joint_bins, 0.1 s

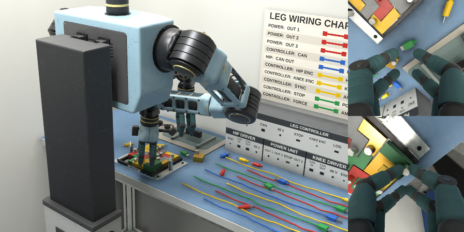R joints 50 11 -102 111 -132 83 60, 209 50 56, -5 7 -100, -71 -70 -1, 5, tips 18 -10 130, 19 11 131, -19 5 130, -19 -5 130. L joints 47 23 -72 98 -129 93 116, 412 47 101, 0 0 -100, 66 75 0, 20, tips 19 18 131, 19 -18 131, -19 -17 131, -19 18 131. Torso joints 853. Base. Camera -854 -944 787, 72 59 -37, 64 -77 1

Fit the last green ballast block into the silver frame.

128 129 128 128 129 128 126 0 128 128 128 128 128 128 128 128 128 128 128 128 128 128 128 128 128 128 128 45 128 128 128 128 128 128 128 128 128 128 128 128 128 128 128 128
